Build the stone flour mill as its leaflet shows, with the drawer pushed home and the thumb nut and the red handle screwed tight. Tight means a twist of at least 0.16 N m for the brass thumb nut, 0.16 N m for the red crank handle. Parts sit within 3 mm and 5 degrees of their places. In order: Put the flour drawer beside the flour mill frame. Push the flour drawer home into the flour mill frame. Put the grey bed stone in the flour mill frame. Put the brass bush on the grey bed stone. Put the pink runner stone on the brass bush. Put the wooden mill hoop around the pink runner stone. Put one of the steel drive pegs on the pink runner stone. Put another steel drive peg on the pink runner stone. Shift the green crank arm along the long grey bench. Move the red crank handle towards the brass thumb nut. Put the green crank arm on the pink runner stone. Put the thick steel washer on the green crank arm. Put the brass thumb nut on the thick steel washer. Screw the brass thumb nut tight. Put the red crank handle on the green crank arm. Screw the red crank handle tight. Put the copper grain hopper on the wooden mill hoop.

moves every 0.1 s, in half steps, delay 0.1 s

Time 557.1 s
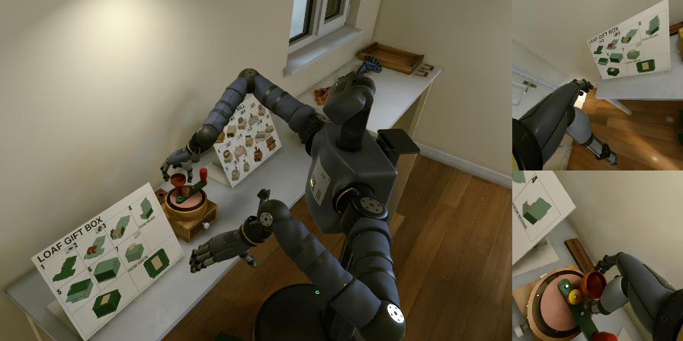C538 R445740544499600501401499510069t514505624i524589625m507589626r490540558l478540553e505670611 L496705417500600500600500500096t515528614i521379614m504378615r487378612l471382591e578684367

Rr500500503l501499504
R500492500r500500502l501499504
R500478500r500500502
R500466500r500500502
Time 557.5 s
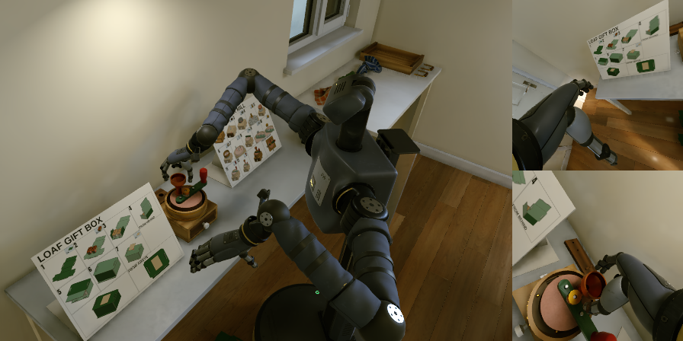C538 R444738544499600501400499510072t515503624i524590625m507590626r490540563l479539558e506669611 L495705417500600500600500500096t515528614i521379614m504378615r487378612l471382591e578683367

R500458500r500500502l500500501
R500458500r500500502
R500466500r500500502
R500478500
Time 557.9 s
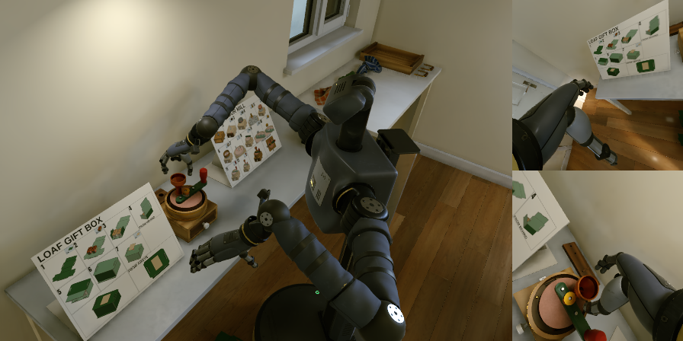C538 R445731544499600501401499510072t515503624i524590625m507590626r490540565l479539559e507667612 L496705417500600500600500500096t515528614i521379614m504378615r487378612l471382591e578683367

hold
hold
hold
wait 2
R514484509500492500500t500492500i500509500m500508500
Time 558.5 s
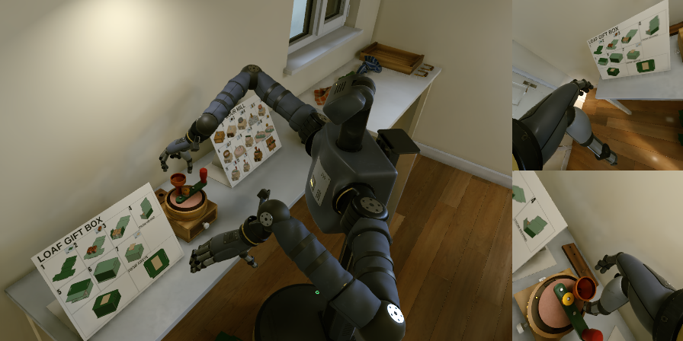C538 R444729544499600501401499510072t515503624i524590625m507590626r490540566l479539559e507666612 L495705417500600500600500500096t515528614i521379614m504378615r487378612l471382591e578683367

R529466515500486500500t500486499i500513500m500514500e532492531
R545446524498478499500e551492547
R555434532498472499500i500505499e562502557
R564422536498466499500e572508560
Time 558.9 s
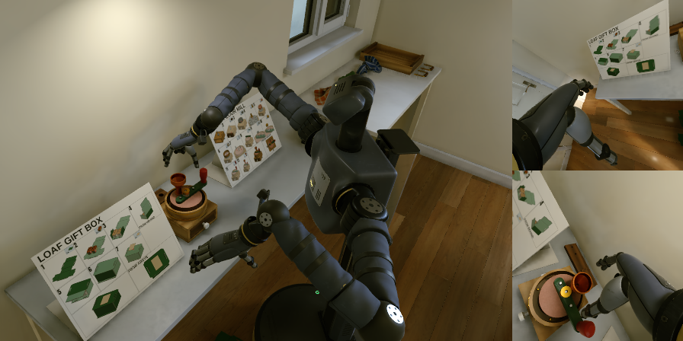C538 R451720548499600500400499498096t515490624i524603625m507603626r490540566l479539559e517665621 L495705417500600500600500500096t515528614i521379614m504378615r487378612l471382591e578684367

R568420538501466498500
R563424534501468498500
R554436529501470498500
R539452522501478498500
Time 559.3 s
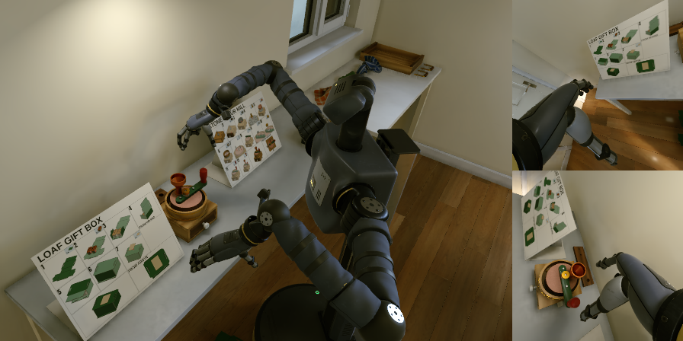C538 R464706554499600500403499477096t515489623i524599626m507604626r490540566l479539559e528668630 L496705418500600500600500500096t515528614i521379614m504378615r487378612l471382591e578684367

R527466515501486498500
R513482506
R503494503501498498500
R500500500
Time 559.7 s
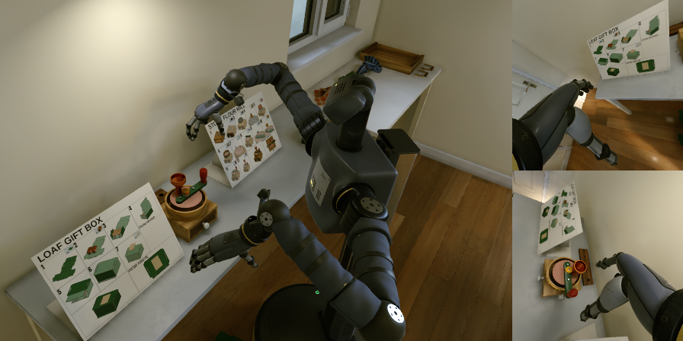C538 R470698558499600500406499465096t515489623i524599626m507604626r490540566l479539559e534671633 L496705417500600500600500500096t515528614i521379614m504378615r487378612l471382591e578684367

hold
hold
hold
hold
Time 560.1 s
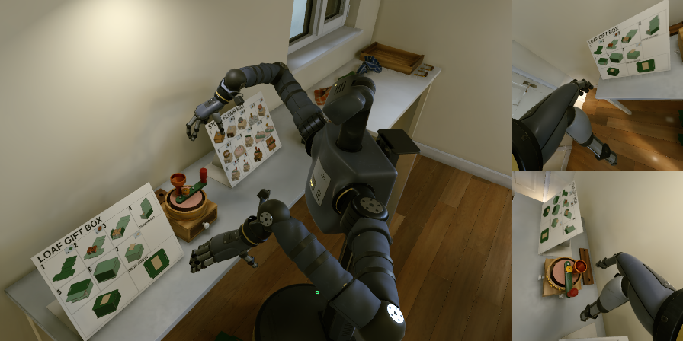C538 R470698558500600500406500465096t515489623i524599626m507604626r490540566l479539559e534671633 L495705417500600500600500500096t515528614i521379614m504378615r487378612l471382591e578684367

hold
hold
hold
hold
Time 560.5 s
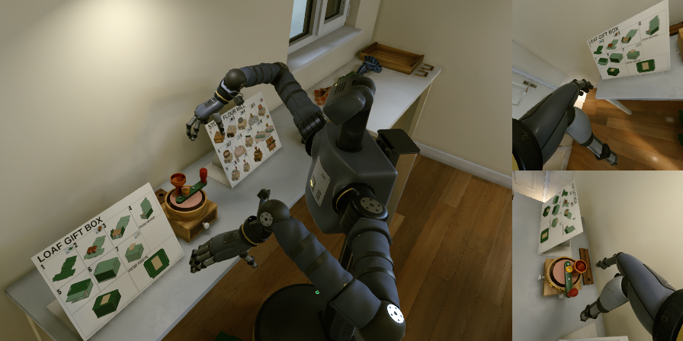C538 R470698558500600500406500465096t515489623i524599626m507604626r490540566l479539559e534671633 L495705417500600500600500500096t515528614i521379614m504378615r487378612l471382591e578684367

done
